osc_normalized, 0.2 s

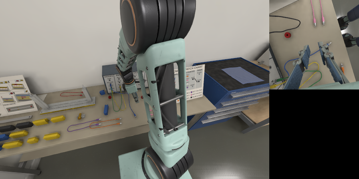R 420 -7 158, -2 -25 -97, -100 10 0, 28. Base. Head -14 46. Camera -2 115 707, 68 -17 -72, -25 -97 0

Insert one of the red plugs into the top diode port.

[0.000, 0.000, 0.000, 0.000, 0.000, 0.000, 0.60, 0.032, 0.204, 0.000, 0.000, 0.000]
